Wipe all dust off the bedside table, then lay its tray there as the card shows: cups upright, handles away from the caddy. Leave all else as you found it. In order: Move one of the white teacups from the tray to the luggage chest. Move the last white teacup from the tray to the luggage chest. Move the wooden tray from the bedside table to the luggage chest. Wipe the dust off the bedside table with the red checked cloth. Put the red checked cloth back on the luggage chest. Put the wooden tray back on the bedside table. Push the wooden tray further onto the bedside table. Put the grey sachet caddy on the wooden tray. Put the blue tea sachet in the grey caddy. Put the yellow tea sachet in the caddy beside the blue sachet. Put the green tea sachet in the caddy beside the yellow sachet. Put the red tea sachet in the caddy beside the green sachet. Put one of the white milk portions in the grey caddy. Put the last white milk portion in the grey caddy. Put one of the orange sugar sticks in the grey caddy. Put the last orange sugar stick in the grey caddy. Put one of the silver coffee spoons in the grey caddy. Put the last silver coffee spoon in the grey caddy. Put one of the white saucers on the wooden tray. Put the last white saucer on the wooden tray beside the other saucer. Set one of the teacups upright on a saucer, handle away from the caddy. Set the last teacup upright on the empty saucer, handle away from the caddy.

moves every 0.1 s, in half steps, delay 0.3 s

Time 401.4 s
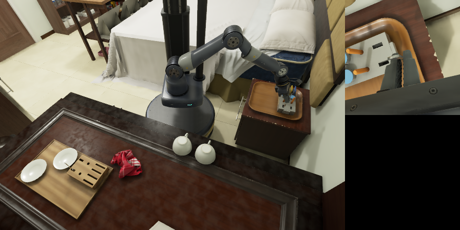C549 R663717451544587476452500412006e566622476

R514534505
R501518498
R498506499
hold
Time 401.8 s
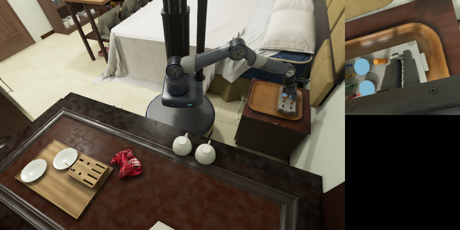C549 R678726458546587480460500409006e575641479

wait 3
R498498499
R497498498
hold
hold
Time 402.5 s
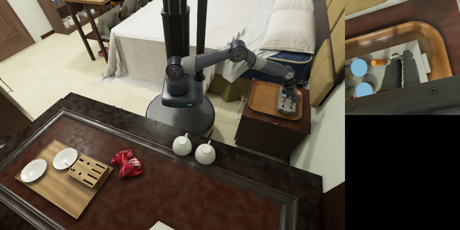C549 R678728458546586480460500409006e575641478

hold
R504504501500500503500
R508510499499500504500
R506512499498500503500
R503506500
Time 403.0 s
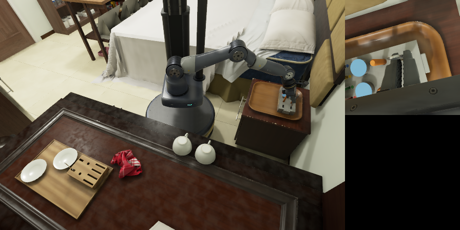C549 R678728458546587480460500409006e575641478

R500506500
R498510499
R498512499
R498510499
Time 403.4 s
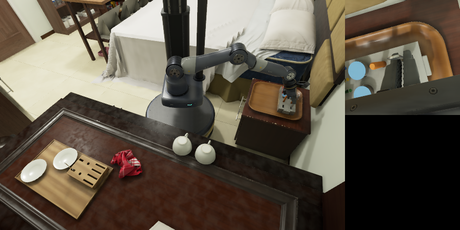C549 R679730458544587479460498409006e576645479

hold
hold
hold
R499510502
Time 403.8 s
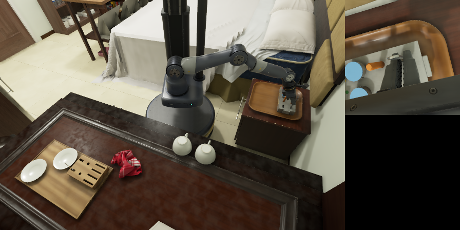C549 R679733458544587479460498409006e576647478

R497520500500498500500
R498526499
R498520499500500497500
R497512500
R497504500500500500516
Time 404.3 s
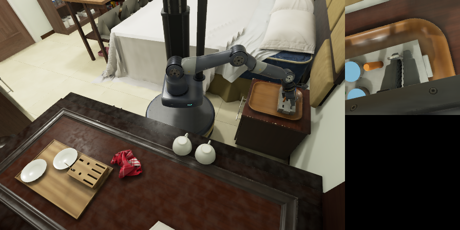C549 R679735458544587479460498408006e577649478

R500502500
R500502500
hold
hold
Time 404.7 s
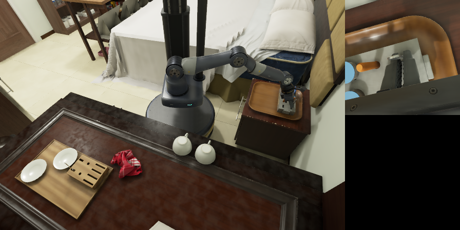C549 R679738458545587479460498408009e577650478

hold
hold
hold
hold
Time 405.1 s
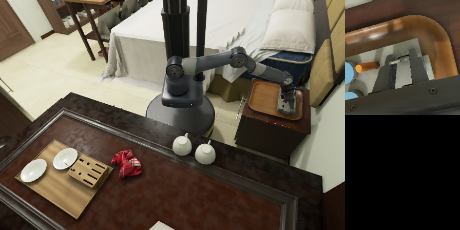C549 R679739458544587479460498408022e577651478

hold
R500480500
R500460500
R499442502
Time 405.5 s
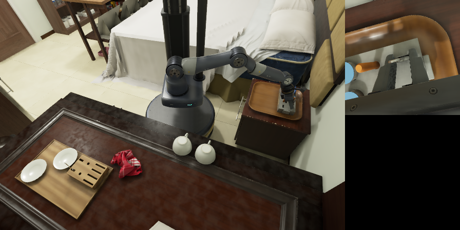C549 R679739458544587479460498408022e577651478

R499434502
R499428502
R488428496
R454440481500506500500
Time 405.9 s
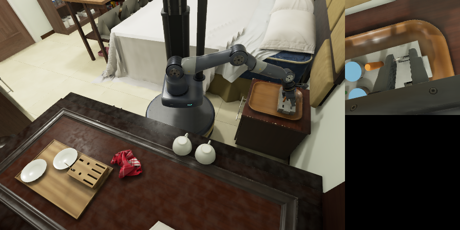C549 R679732458545587479460498408022e576646478

R420454460500512500500
R398464446500516500500
R384466438500518500500
R377468438500518500500
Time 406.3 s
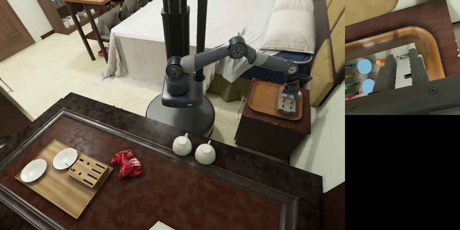C549 R673716455544587478457498410022e569627477

R377474438500518500500
R378478439502518501500
R377480441502518501500
R377480441499520502500
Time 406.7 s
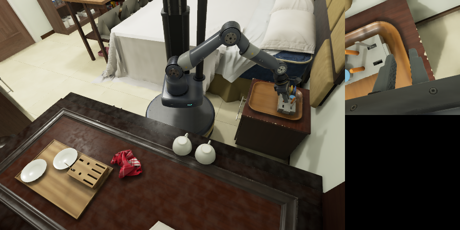C549 R648709442542587472446499416022e555607472

R377480441499520502500
R379480442500518500500
R376478445500518500500
R375478447499520502500
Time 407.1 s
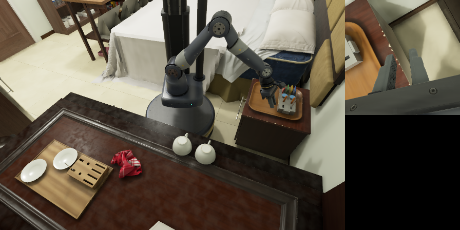C549 R625705430538587468437499423022e543598469

R377480448500520503500
R376484445502518501500
R375486444500518500512
R371486446499520502500
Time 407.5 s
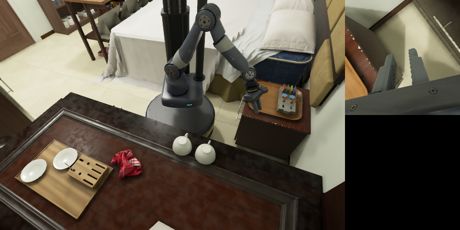C549 R596701417533587462426499433022e524587467

R370488450499520502500
R370488453500518500500
R370486453500518500500
R369486455499520502500
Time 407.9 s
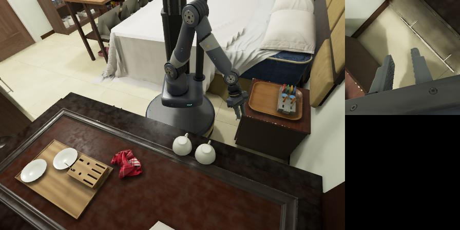C549 R572698406528587459418499443033e514583466

R368488456499520502500
R368488456499520502500
R365486457499520502500
R367486458500518500500
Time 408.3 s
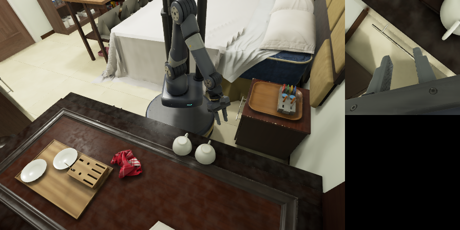C549 R544696396522587456411500454034e501580468

R368488456500518500500
R368488456499520502500
R364490458500520503500
R363490460500518503500
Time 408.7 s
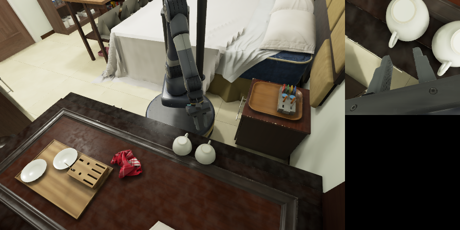C549 R516693387516587453406500467034e493579469

R364492461500518500500
R367494461500520500500
R366494459499520502500
R366494462499518502500
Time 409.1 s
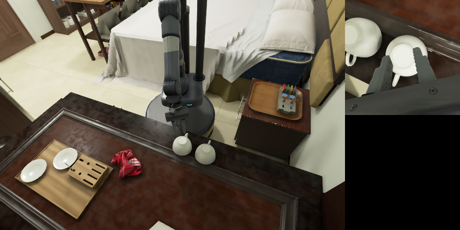C549 R488691378509587451402500481034e486579466

R363494463499518502500
R366492465500520500500
R365490467502520501500
R363488470500518503500
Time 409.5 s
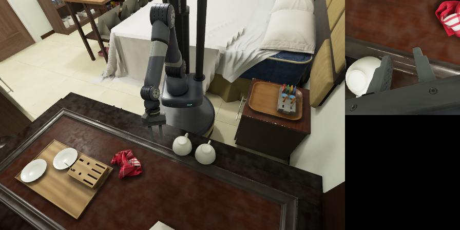C549 R459690370503587450400500494034e478582459

R366488472499518502500
R365488474499520502500
R366488475500520500500
R365488477500518500500
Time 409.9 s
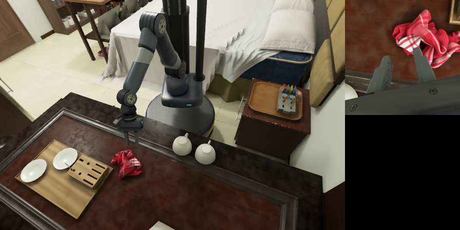C549 R430688363496587451400500508034e467587451

R367488478499518502500
R367488481499518502500
R367488481499518502500
R367488481499518502500
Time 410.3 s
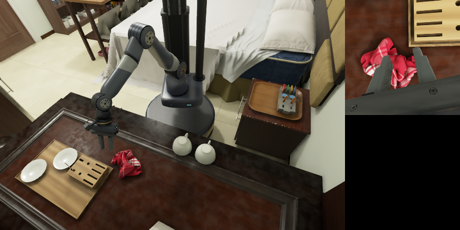C549 R401685357490587452402501522034e453596444

R372490481499518502500
R391502486499516502500
R420514490499512502500
R458524493
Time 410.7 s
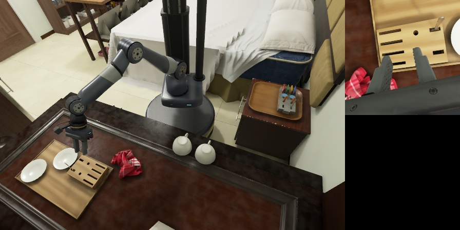C549 R372683352483587453406500535034e439609438

R485528496
R500518497
hold
hold
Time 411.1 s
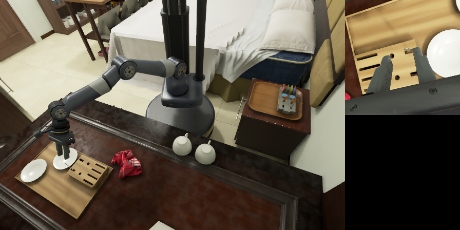C549 R354686350479587455410500543034e428626433

hold
hold
hold
hold
hold
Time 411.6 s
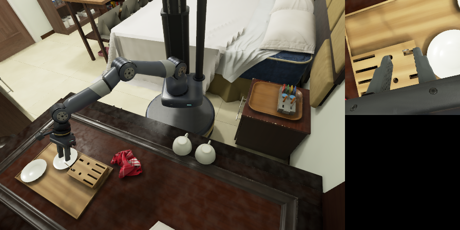C549 R354689349479587455410500543034e428627433

R495512494500502500500
R490526487
R490538487
R493542492
R497546498
R500544500
R500542503
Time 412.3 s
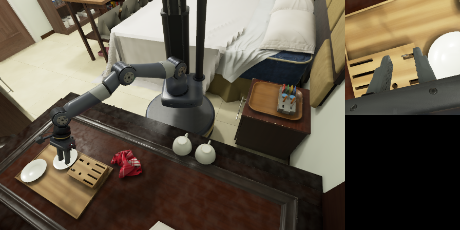C549 R352694347478587455410500544034e426633431

R500542503
R502538504
R503530502
R502518501
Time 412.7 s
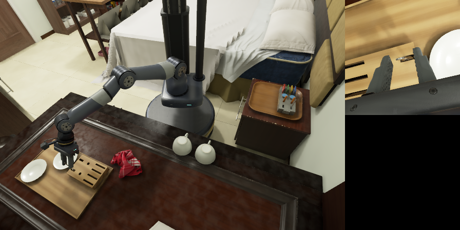C549 R352704347478587455410500543034e425637430

R500508500500500500472
R502502501
R500500503
hold
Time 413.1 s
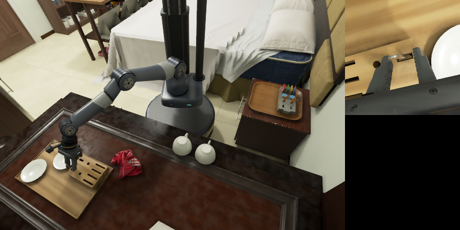C549 R352711347478587455410500544034e424639429

hold
R502498501
R502496501
R502482501
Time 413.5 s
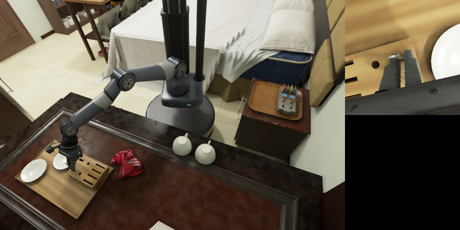C549 R352712347478587455410500544007e424639429

R500464503
R502448504
R502440504
R504446505
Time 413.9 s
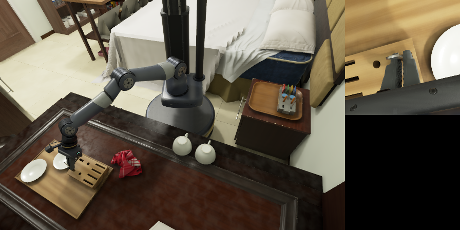C549 R352709347478587455410500544006e425639429

R504458505
R504478505
hold
hold
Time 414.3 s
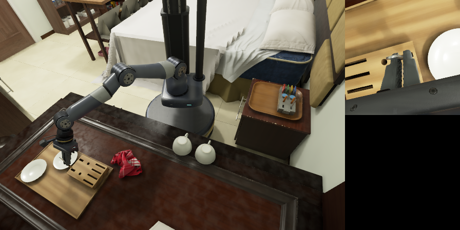C549 R352698348478587455410500544006e426632431

R500498500
hold
hold
R519492504500498500500
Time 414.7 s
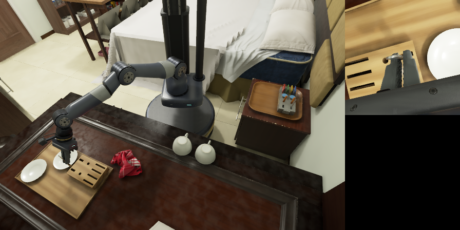C549 R352697348478587455410500544006e426632431

R540488507500494500500
R564482511498492499500
R584480515500488500500
R607474518500486500500
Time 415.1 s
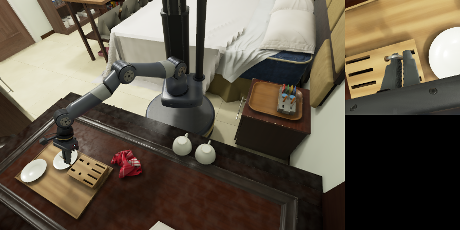C549 R355696349479587455410500543006e427630432

R624474521500484500500
R628474526500482500500
R628476529501480498500
R627476527501482498500
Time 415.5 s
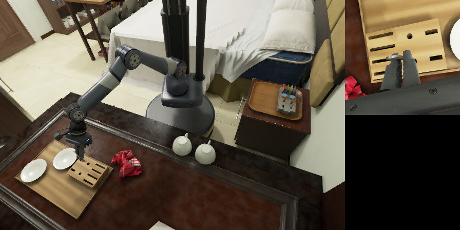C549 R378691353483586452406500533006e441608438

R629476524501482498500
R630480527501480498500
R628484529500480500500
R633486532500482500500
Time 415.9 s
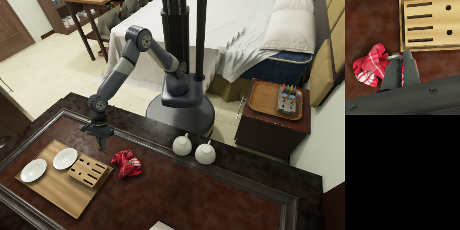C549 R402687358489586451402500521006e452597444

R632488531501482498500
R632488531501480498500
R632488531501480498500
R630490533501482498500
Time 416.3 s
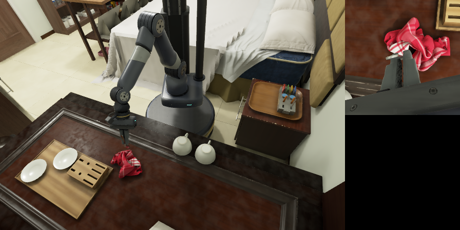C549 R430683365496586450400499508006e466586453

R632492537501480498500
R634494538500480497500
R631496538500480497500
R631496538500480500500
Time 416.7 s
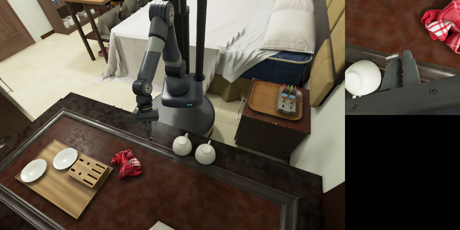C549 R458681372503587450400500494006e478581463

R628498539500482500500
R628502539501482498500
R627506540501480498500
R629508541501480498500
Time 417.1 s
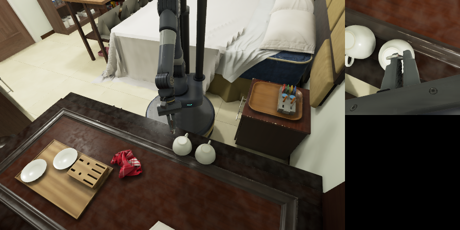C549 R486681381510586451402499480006e486578474

R631508545501480498500
R629508544500480497500
R628508546500482497500
R630510547501482498500
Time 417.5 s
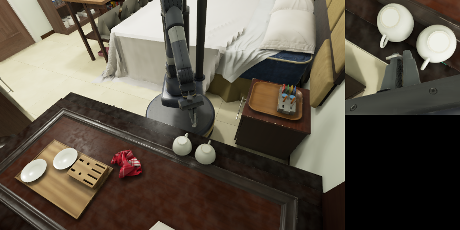C549 R514682390516587453406499466006e489577480

R628514546501480498500
R630518547501480498500
R628522546501482498500
R627522547501482498500
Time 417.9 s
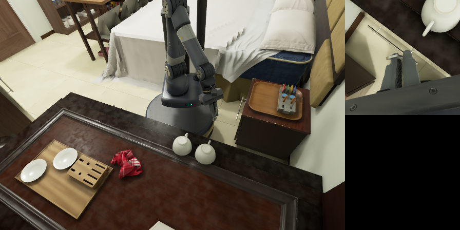C549 R541685401523587456411499454006e493577480

R628522553501480498500
R624522555500480497500
R624524555500482497500
R623528552501482498500
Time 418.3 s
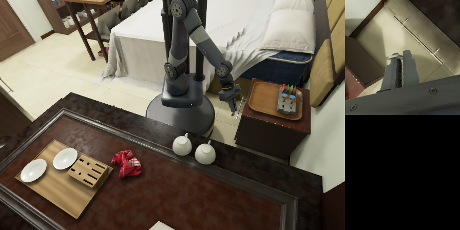C549 R568689412529587459419500442006e503579475

R623530552500482500500
R624532555500480500500
R618530556501482498500
R615532556501482498500
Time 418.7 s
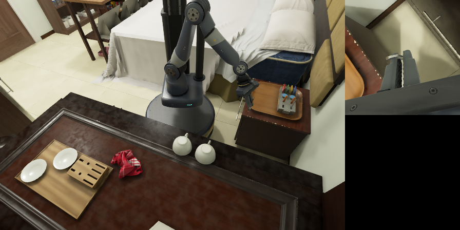C549 R598696426534587464428499430006e523585472

R618534559501482498500
R620534560500482497500
R620536560500482497500
R617540560500482500500
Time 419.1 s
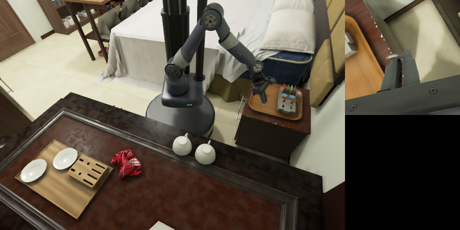C549 R619702437538587469437500422006e535592473

R616544562500482500500
R612544561501482498500
R605544556501484498500
R585546544500486497500
